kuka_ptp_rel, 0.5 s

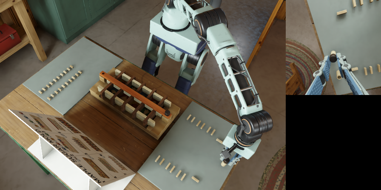R joints -47 66 12 44 -12 71 55, 458 531 73, 0 0 -100, 1 -100 0, 21. Torso joints 405. Base. Camera 935 483 999, -46 -34 -82, -61 79 1

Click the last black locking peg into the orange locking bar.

PTP_REL {A1 3.53, A2 -11.65, A3 0.36, A4 11.71, A5 1.01, A6 0.03, A7 -1.54}
GRIP(12.8)
